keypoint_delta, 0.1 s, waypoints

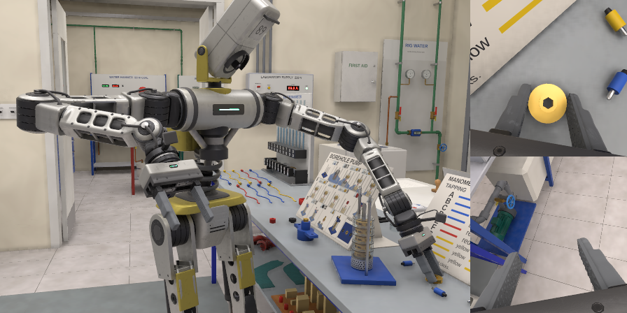R -81 219 757, 46 69 -55, -77 0 -64, 65. L 535 460 1063, 38 85 -37, -69 0 -72, 41. Base. Camera 476, 0 13 99, 100 -1 0

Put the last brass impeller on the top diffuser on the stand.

L497469500506501508494501496 B500500500
